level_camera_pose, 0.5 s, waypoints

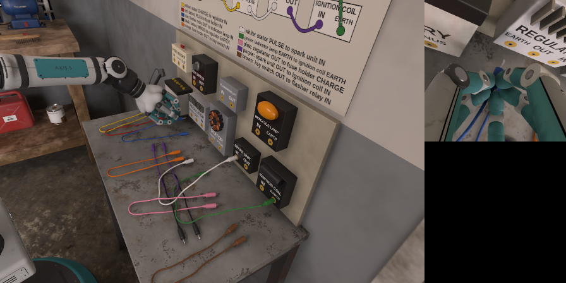R -109 489 805, 68 71 20, 6 22 -97, 10, tips 0 -13 144, 13 -4 143, 8 11 143, -7 11 144, -12 -5 144. Base. Camera 553, 3 59 80, 100 -5 0
R473622451568571520506522403010t500500500i500500500m500500500r500500500l500500500 B500500500

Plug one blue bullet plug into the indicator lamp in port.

R472607444567571523510522403008i499500500r500499499l501501499
